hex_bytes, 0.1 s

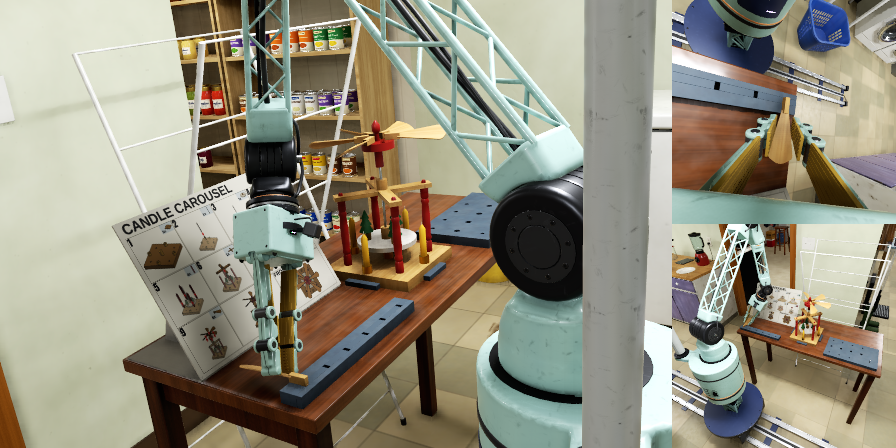R -149 530 954, -3 85 -53, -51 -47 -72, 29. Base. Camera 579, -3 31 95, 99 11 0

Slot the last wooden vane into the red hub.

81E8327AB800800800FDE800800800
